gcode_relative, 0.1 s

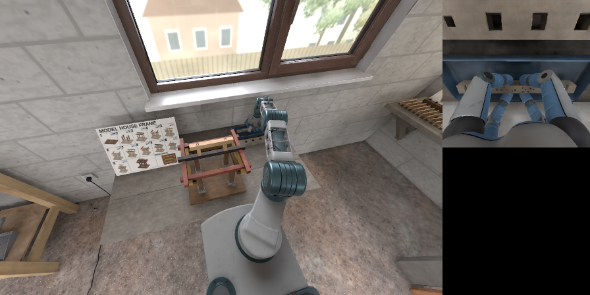R 742 -282 39, 21 0 -98, 70 70 14, 25, tips 0 -22 157, 22 0 157, 0 23 157, -23 0 157. Base. Head -14 52. Camera 13 144 831, 60 -15 -78, -25 -97 0

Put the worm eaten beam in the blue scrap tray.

G91 G1 X0.4 Y0.1 Z-2.8 A0.0 B0.0 C0.0 S10.9
